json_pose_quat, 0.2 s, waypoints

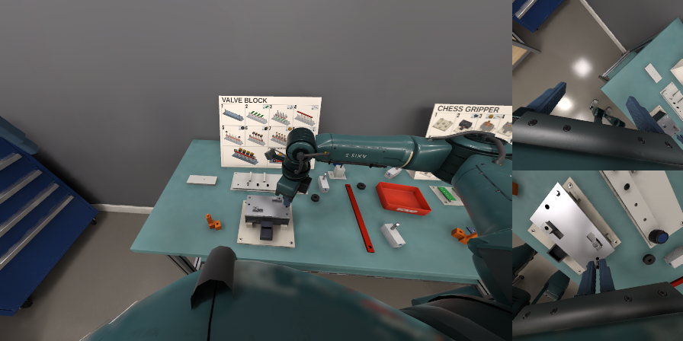R 393 -165 959, -1 0 -100, 74 -67 0, 8. L 403 400 1209, 24 8 -97, 34 -94 0, 110. Base. Head -10 45. Camera 109 -14 1395, 70 -12 -71, -17 -98 0
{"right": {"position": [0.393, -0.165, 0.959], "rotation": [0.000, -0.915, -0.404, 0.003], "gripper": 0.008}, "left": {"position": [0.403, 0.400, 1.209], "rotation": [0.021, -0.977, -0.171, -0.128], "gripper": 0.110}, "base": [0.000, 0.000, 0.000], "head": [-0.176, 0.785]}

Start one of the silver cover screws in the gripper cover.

{"right": {"position": [0.394, -0.164, 0.955], "gripper": 0.000}, "left": {"position": [0.403, 0.400, 1.210]}}
